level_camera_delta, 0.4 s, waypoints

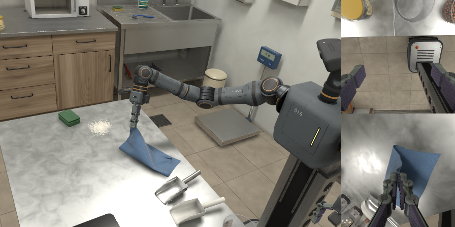R -55 786 1098, -7 88 -46, 38 45 81, 2. L 532 661 501, 0 100 0, -53 0 85, 106. Camera 900, 7 54 84, 99 -14 0

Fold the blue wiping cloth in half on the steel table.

R502501512492500501503 L499500500500500500500
